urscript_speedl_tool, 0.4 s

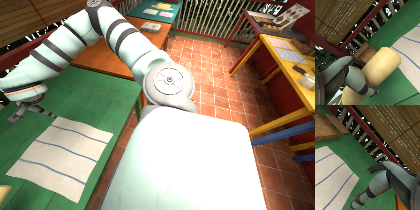R -439 407 212, 0 100 0, -97 0 26, 81, tips 13 -10 103, 18 89 104, 3 89 105. L -454 437 -111, 0 100 0, 100 0 -8, 51, tips 12 -6 105, 18 -70 105, 3 -71 105. Base. Head -75 55. Camera 611, 6 83 56, 100 -7 0

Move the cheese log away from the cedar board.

speedl(in_tool([0.000, 0.000, 0.000, 0.00, 0.00, 0.00]), a=5) # right
rq_move(0) # right
set_thumb([0.000, 0.000, 0.000]) # right
set_index([0.000, 0.000, 0.000]) # right
set_middle([0.000, 0.000, 0.000]) # right
speedl(in_tool([0.000, 0.000, 0.000, 0.00, 0.00, 0.00]), a=5) # left
rq_move(139) # left
set_thumb([0.000, 0.000, 0.000]) # left
set_index([0.000, 0.000, 0.000]) # left
set_middle([0.000, 0.000, 0.000]) # left
set_base([0.026, -0.139, 0.001])
set_head([0.00, 0.00])
